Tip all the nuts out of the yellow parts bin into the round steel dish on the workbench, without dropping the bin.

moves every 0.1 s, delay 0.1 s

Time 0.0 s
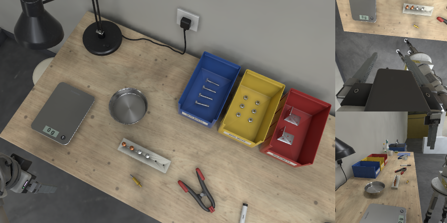C572 R420678263501600500590499456080e455641190

hold
R506502503502500499500
R516505508504500498500
R530508514507500496500
R542512520510500495500
R551514523511500495500
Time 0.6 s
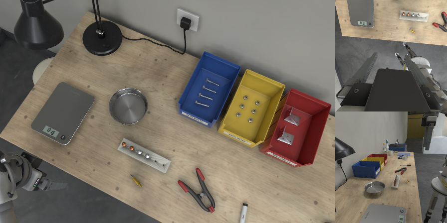C572 R428680267504600506590499456080e457640188

R555514523511500495500
R558514523511500494500
R558514522511500494490
R558514522510500495500
R558514522510500495483
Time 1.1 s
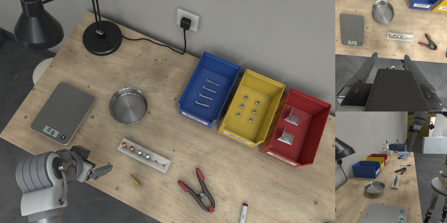C572 R455687278513596524590499456072e464637180

R558514522509500495500
R558514521509500495492
R558514522509500495500
R558514521509500495492
R557514522509500496500
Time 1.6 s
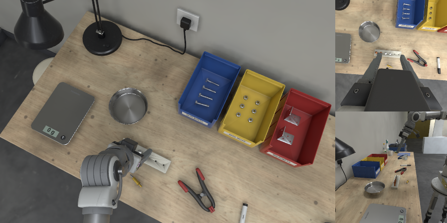C572 R483694288520590538590499456048e468636178

R558515522508500496491
R558515522508500496500
R557515522509500495491
R556514522509500495500
R557515523509500495491
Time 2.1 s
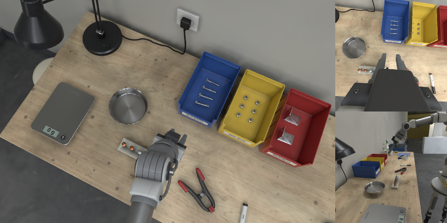C572 R511701299526583550590499456028e472638184

R556516524509500496500
R555517525509500496494
R554517526509500495500
R553518528510500495500
R549519529509500495500
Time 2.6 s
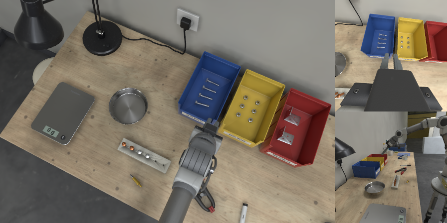C572 R538709311531573561590498456013e481643196

R543519529508500496500
R531517526506500497500
R520513520504500498500
R509508513
R503504508
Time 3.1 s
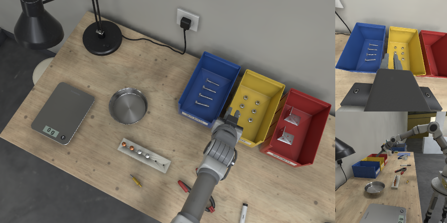C572 R555717322535565568590498456013e492651207

R501502504
hold
hold
R499501501
R495506506
R492512511501500500500
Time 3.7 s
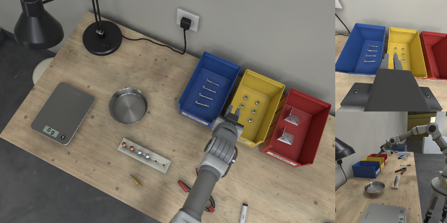C572 R555718324535564568590498456013e493653209

R495519514
R502522513
R506522512
R505520510
R504517508
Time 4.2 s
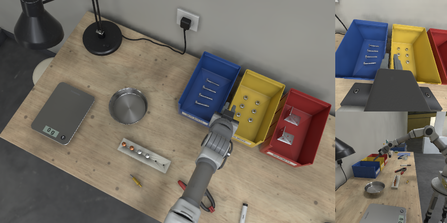C572 R555728330535564568590498456013e494658215

R504515508500500500495
R504515508
R504516508
R504516508
R505516508
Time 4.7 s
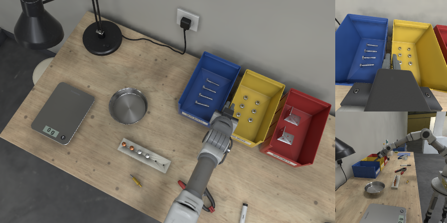C572 R556735334535564568590498456006e497663219

R503510505
R502505502
R500500500
R500500500500500500494
hold
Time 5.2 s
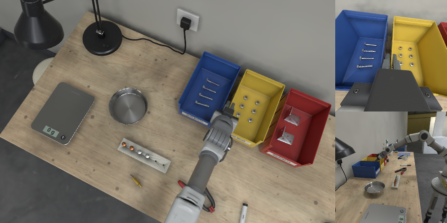C572 R557739336535564568590498456006e498667222

hold
hold
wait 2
R500491500
R500481500
R500466499
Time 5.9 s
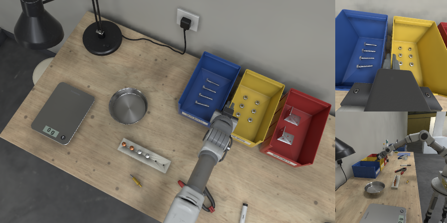C572 R557739336535564568590498456003e498667222

R500455498
R498447497
R497441496
R495439494
R491439493501499499500
